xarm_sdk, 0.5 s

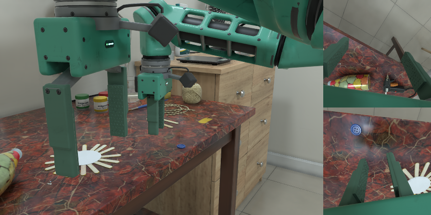R 447 -292 46, 1 0 -100, -5 100 0, 35. L 401 40 154, 0 0 -100, 0 100 0, 104. Camera 223 327 289, 31 -91 -27, -95 -32 -1
right.set_servo_cartesian([447.3, -292.3, 46.3, 180.0, 0.3, -177.1])
right.set_gripper_position(284)
left.set_servo_cartesian([401.0, 39.8, 154.4, -179.9, -0.1, 180.0])
left.set_gripper_position(850)

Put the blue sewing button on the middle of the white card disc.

right.set_servo_cartesian([399.8, -324.0, 24.8, 180.0, 0.0, -177.1])
left.set_servo_cartesian([401.0, 39.8, 154.6, -180.0, 0.0, 180.0])
